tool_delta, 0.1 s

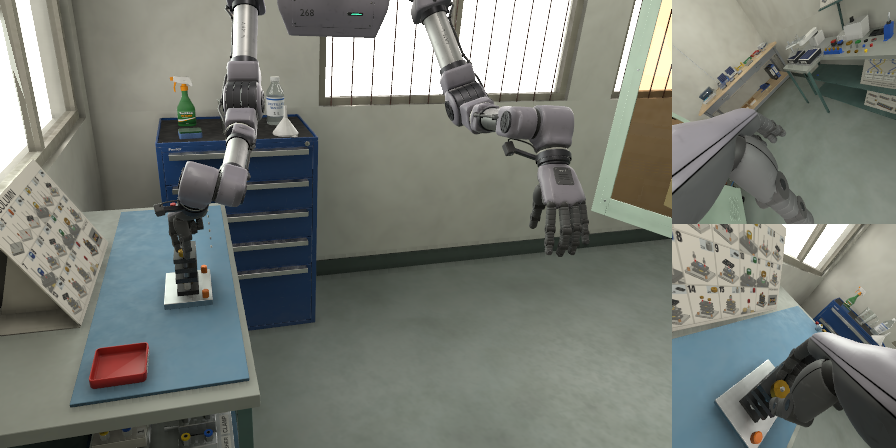R -335 564 1087, 1 100 0, -54 0 84, 23, tips 15 27 124, 22 66 125, 5 64 125, -12 43 56, -28 40 51. L 421 434 936, 0 100 0, 0 0 100, 96, tips 15 12 123, 26 -105 124, 5 -106 125, -16 -106 122, -40 -102 103. Base. Camera 703, 1 41 91, 100 -3 0

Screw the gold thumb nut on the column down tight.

R500500500500500447501t500499499i500502500m500502500r500500500l500500500 L500501500 B500500500
